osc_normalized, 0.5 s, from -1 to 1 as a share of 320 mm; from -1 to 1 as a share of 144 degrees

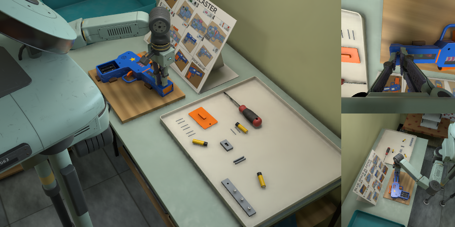R 602 154 75, 0 0 -100, -3 100 0, 8. Base. Camera -41 -734 1004, 43 56 -71, 78 -62 -3

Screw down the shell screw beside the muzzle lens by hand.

[-0.001, -0.008, 0.000, 0.000, -0.001, -0.133, 1.00, 0.000, 0.000, 0.000]
